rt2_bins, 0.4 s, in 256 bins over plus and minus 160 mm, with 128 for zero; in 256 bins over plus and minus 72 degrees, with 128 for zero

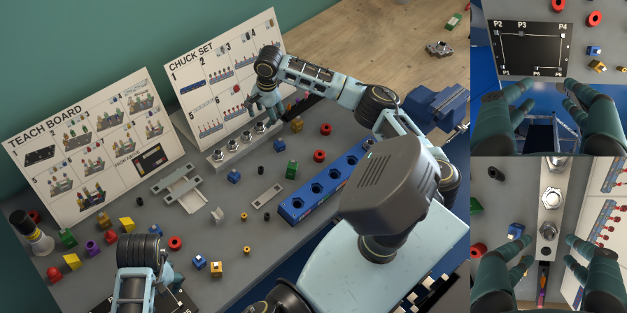R 589 -235 95, 0 0 -100, 99 13 0, 48, tips 18 -32 131, 19 32 131, -19 32 131, -19 -32 131. L 306 330 191, 0 0 -100, 3 -100 0, 44, tips 19 30 131, 19 -30 131, -19 -30 131, -19 30 131. Base. Camera -24 393 1119, 44 -37 -82, -64 -77 0

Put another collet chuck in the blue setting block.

0 129 127 123 128 128 128 160 128 132 128 128 124 128 128 125 128 128 131 128 128 128 128 128 128 128 154 128 128 128 128 128 128 128 128 128 128 128 128 128 128 128
